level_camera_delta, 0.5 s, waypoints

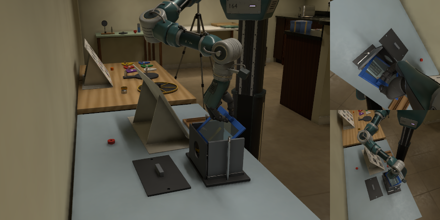R 197 384 1016, 48 81 34, -80 56 -21, 9, tips 16 33 124, 24 57 126, 7 57 125, -10 43 56, -22 42 51. Base. Camera 575, -1 33 94, 100 2 0

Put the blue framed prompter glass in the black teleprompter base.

R493554503481519496491t503520493i498488495m499489494r501499501l501499501 B500500500
